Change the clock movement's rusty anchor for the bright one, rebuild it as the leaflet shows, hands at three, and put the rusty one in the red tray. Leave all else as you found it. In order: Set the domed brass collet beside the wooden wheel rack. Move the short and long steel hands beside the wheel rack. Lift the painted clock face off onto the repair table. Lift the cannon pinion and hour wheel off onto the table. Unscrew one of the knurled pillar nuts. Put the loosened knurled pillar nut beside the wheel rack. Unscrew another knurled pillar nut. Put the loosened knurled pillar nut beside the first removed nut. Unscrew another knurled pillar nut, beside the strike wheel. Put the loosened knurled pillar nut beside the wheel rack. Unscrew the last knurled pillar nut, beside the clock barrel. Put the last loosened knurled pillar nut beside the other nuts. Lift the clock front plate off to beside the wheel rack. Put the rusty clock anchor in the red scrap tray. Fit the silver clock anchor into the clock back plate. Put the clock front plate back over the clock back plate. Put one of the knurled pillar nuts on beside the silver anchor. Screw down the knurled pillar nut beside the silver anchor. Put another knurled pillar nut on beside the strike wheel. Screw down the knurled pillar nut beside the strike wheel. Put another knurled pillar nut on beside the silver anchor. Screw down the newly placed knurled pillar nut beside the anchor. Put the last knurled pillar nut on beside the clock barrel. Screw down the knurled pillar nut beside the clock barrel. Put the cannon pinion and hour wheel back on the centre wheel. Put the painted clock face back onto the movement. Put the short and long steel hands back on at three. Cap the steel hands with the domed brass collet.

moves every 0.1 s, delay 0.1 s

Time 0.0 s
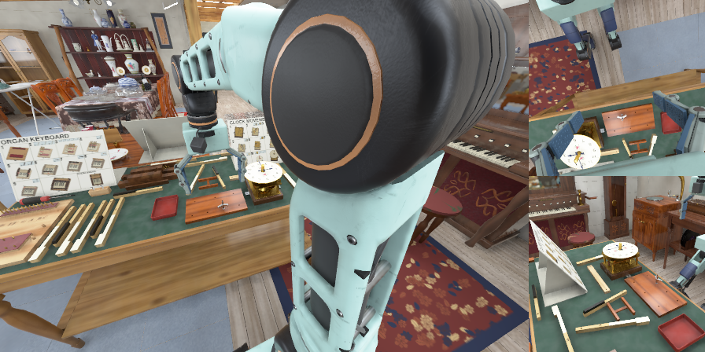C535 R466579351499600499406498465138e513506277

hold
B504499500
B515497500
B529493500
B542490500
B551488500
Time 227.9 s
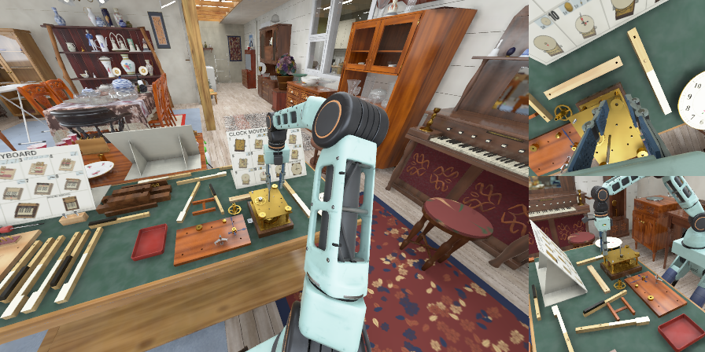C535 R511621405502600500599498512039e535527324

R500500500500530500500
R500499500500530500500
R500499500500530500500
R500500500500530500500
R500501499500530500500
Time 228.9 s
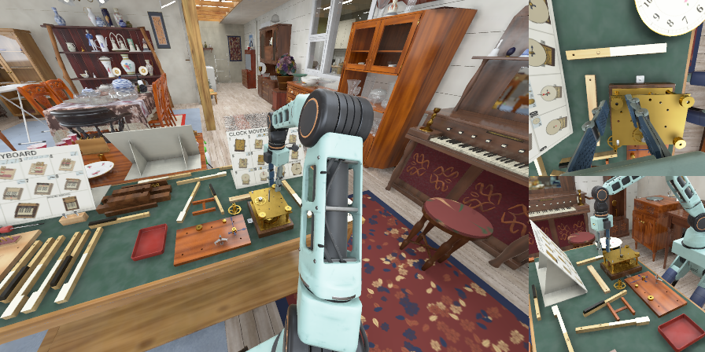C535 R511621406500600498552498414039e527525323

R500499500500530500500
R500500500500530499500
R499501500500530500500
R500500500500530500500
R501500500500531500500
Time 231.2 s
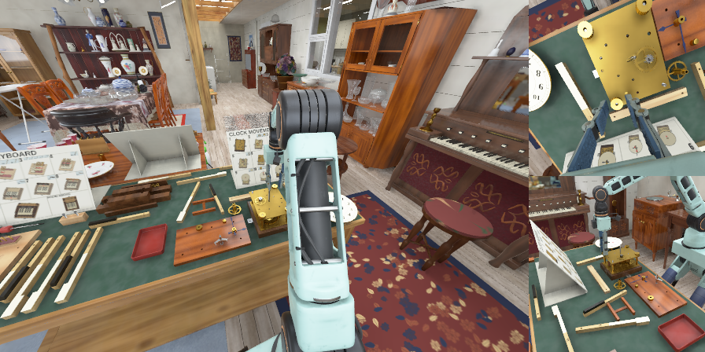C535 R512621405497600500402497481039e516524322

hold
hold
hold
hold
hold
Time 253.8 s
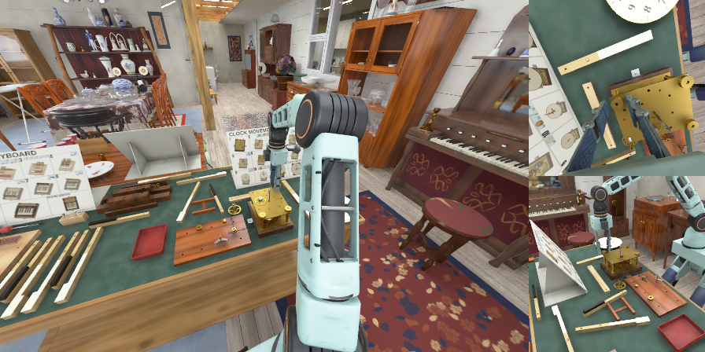C535 R511620406499600497525497403039e526525323

R500500500500530500500
R500500500500530500500
R499499499500530500500
R500500500500531500500
R500501500500530500500
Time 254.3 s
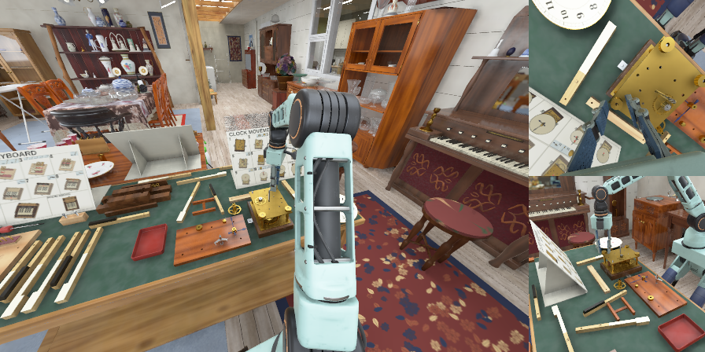C535 R512620406498600498468497405039e523524322

R500500500500530500500
R499500500500530500500
R501500500499530500500
R500500500499530500500
R500500500500530500500
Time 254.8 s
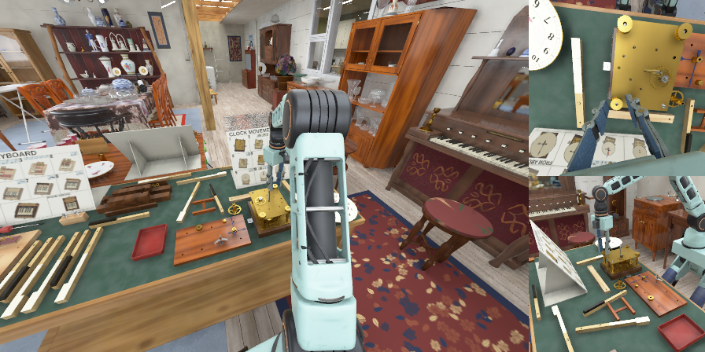C535 R512620406497600499418497443039e519524322

R499500500500530500500
R501500500500525500500
R500500500500514500500
hold
hold
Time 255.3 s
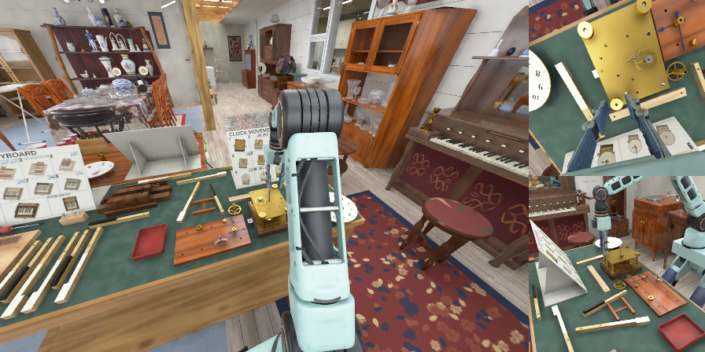C535 R512620405496600500402497481039e516524321

hold
hold
hold
hold
R500500500500500500461
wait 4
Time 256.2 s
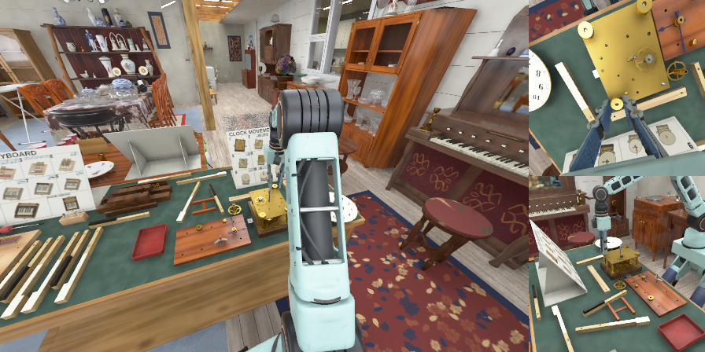C535 R512620405497600500402497481026e516524321

hold
hold
hold
hold
hold
R500500500
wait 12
R500500500500493500500
R500500500500478500500
R500500500500466500500
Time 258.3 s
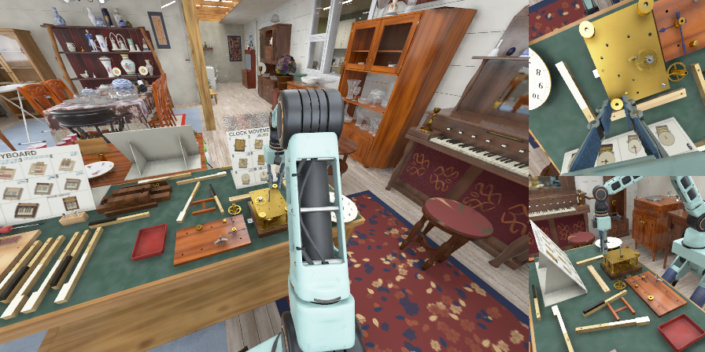C535 R512620405497600500402497480025e517524321

R500500500500462500500
R500500500500461500500
R500500500500461500500
R500500500501462500500
R500500500501461500500
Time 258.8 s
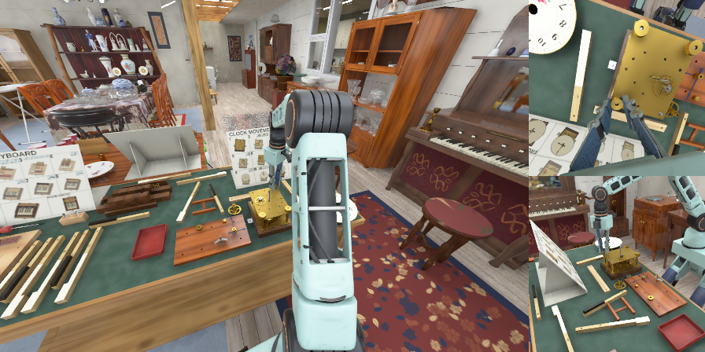C535 R512620406497600498435497424025e521524322

R500500500500461500500
R500500500500461500500
R500500500500461500500
R500500500500461500500
R500500500500461500500
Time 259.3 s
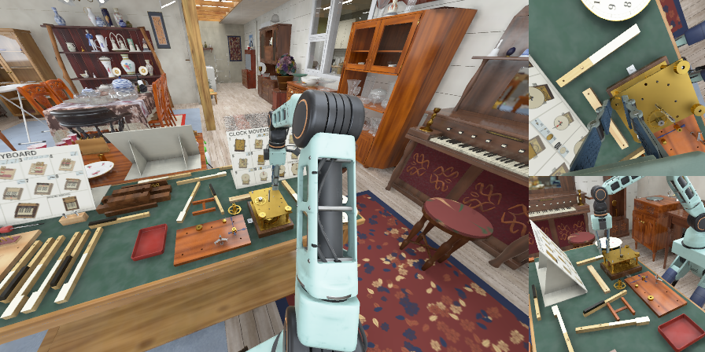C535 R511620406499600497511497401025e525525323

R500500500500461500500
R500500500500461501500
R500500500500461501500
R500500500500461500500
R500500500501461500500
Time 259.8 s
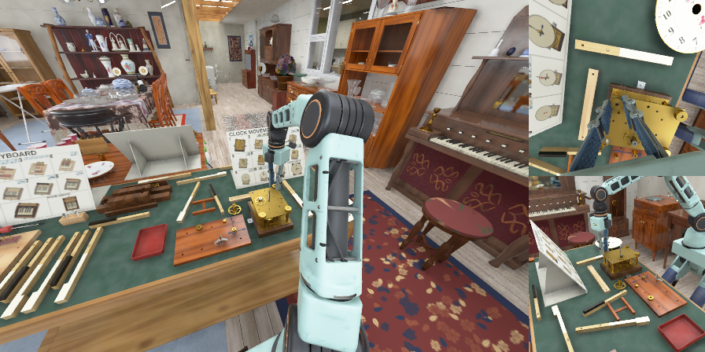C535 R511620406501600497576497435025e529526324

R500500500501461501500
R500500500500461500500
R500500500500462500500
R500500500500468501500
R500500500500482500500
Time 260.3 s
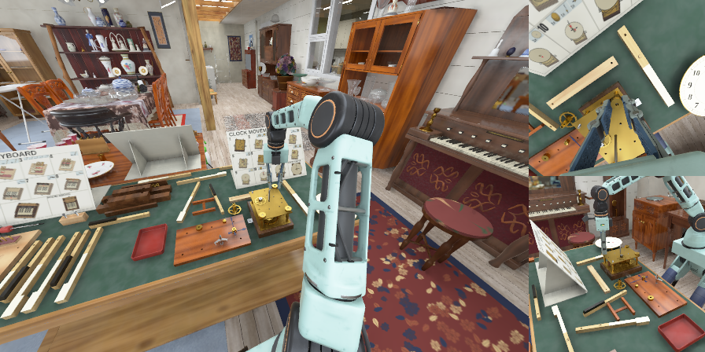C535 R510620405503600499600497504025e534527324

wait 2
R500500500500500500500
hold
R500499500
Re504501500
hold
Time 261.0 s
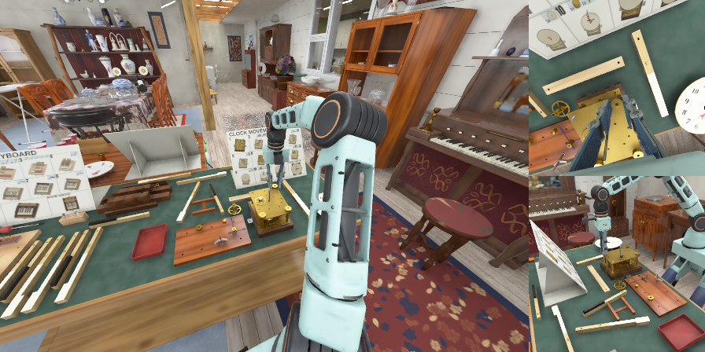C535 R511620405503600500598497520025e535527324

R500500500
hold
hold
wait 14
R500500500500500500515
R500500500500500500514
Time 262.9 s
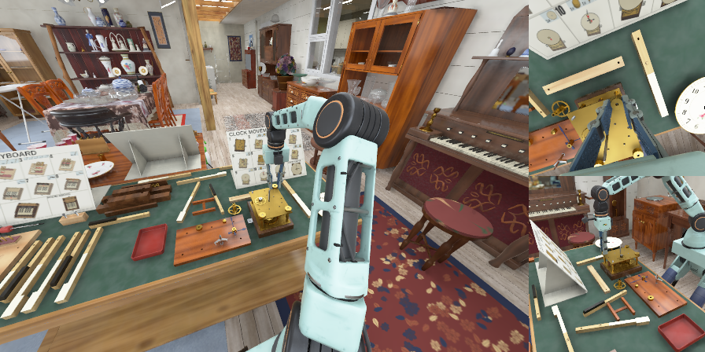C535 R511620405503600500598497520025e536528324

hold
hold
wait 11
R500500500500500501500
hold
hold
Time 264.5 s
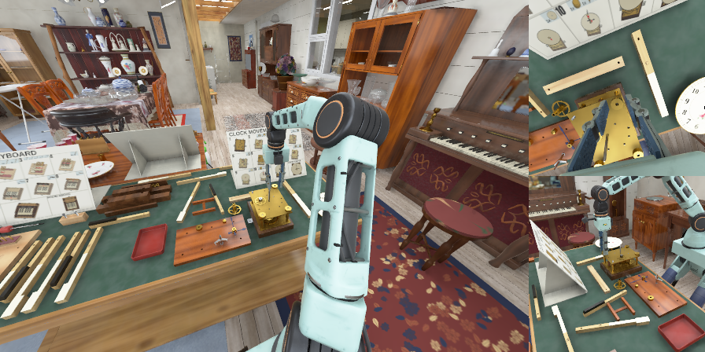C535 R511620405502600500598498520039e536528324

R500500500500500501500
hold
hold
Re504501500
hold
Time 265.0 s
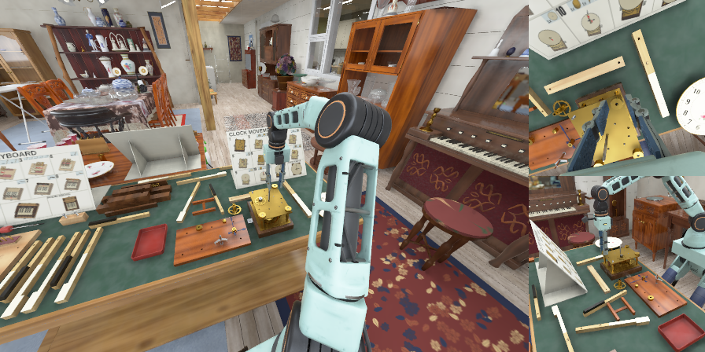C535 R511620405501600500598499520039e536528324

hold
R500500500500502500500
R500500500500513500500
R500500500500524500500
R499500500500529500500
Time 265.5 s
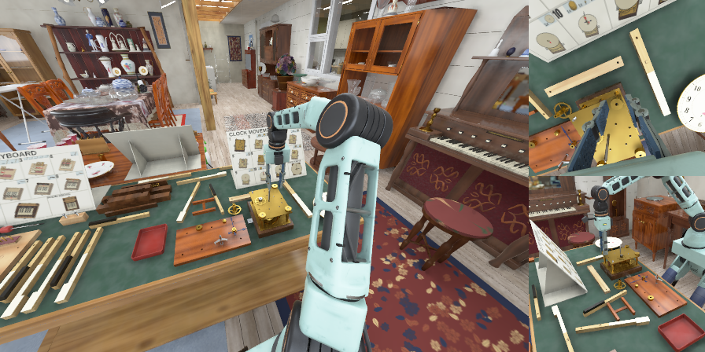C535 R511620405501600500599499511039e537528324

R499500500500531500500
R500500500500530500500
R500500500500530500500
R501500500500530500500
R500500500500530500500
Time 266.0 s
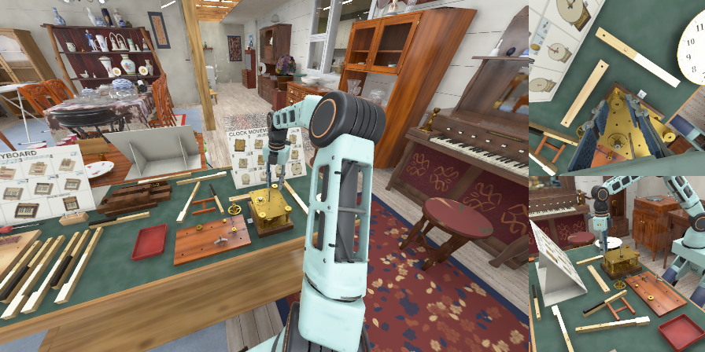C535 R511620405501600499589499455039e533526323

R500500500500531499500
R500500500500530500500
R500499500500530500500
R500499500500530500500
R500500500500530500500
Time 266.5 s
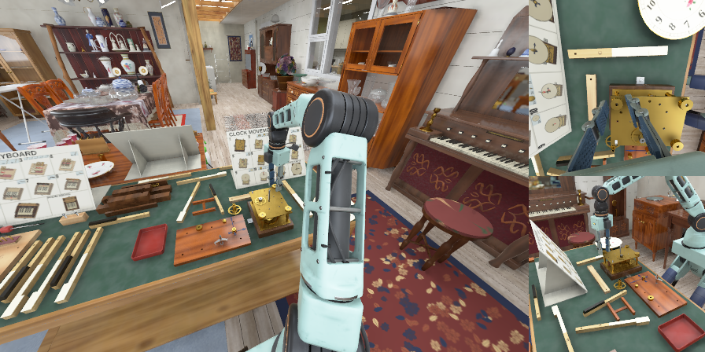C535 R511620406500600499550499413039e529525323

R501500500500530500500
R501500500499530500500
R500500500499530500500
R500501500500530500500
R499500500500530500500
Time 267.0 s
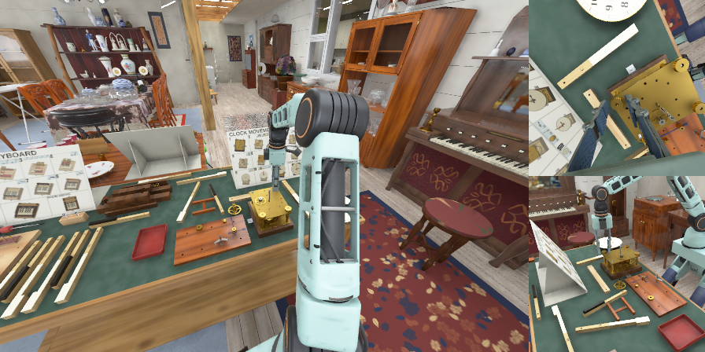C535 R512620406499600498494498400039e525525322

R500500500500530500500
R500500500500530500500
R500500500500530500500
R499500500500530500500
R500500500500530500500
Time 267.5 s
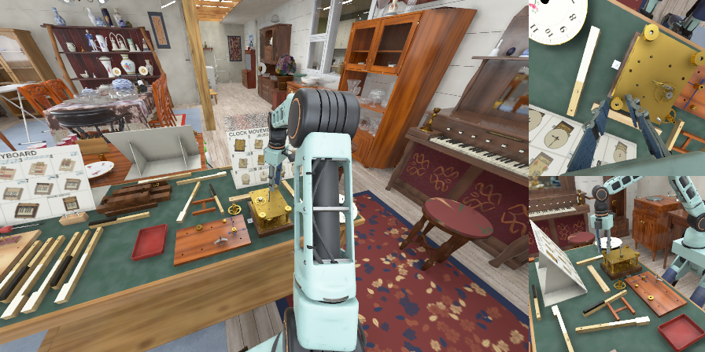C535 R512620406498600499445498417039e522524322

R500500500500530500500
R500500500499530500500
R500500500499529500500
R500500500500527500500
R500500500500517499500
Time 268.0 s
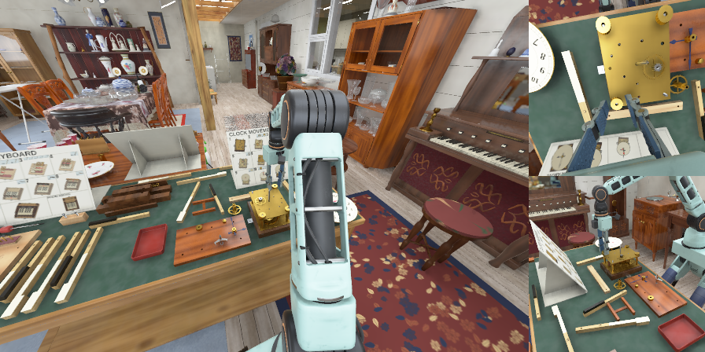C535 R512620405498600499406498465039e518524322

R500500500500506500500
R500500500500501500500
hold
hold
hold
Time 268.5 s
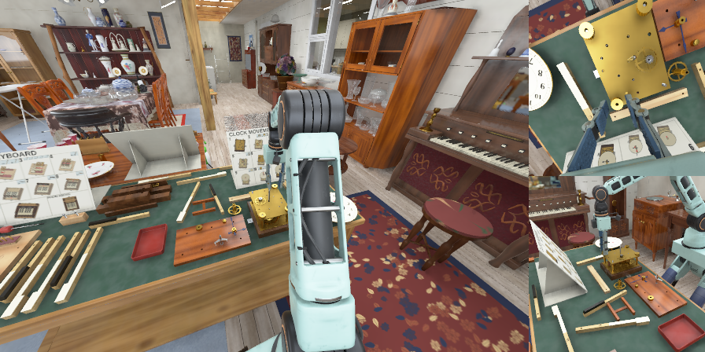C535 R512620405498600500402498481039e517524322

hold
R500500500500500500461
hold
hold
hold
hold
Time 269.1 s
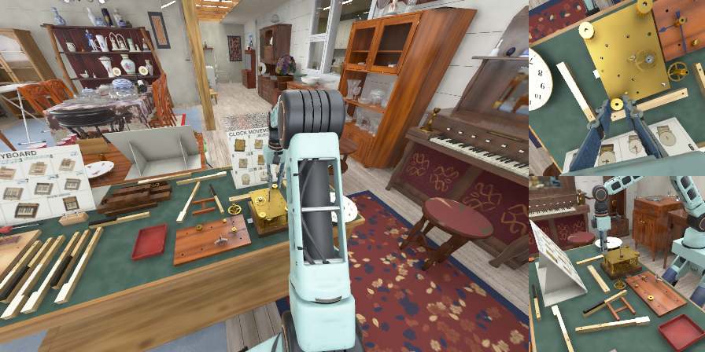C535 R512620405498600500402498480025e517524322

hold
hold
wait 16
R500500500500491500500
R500500500500475500500
R500500500500464500500
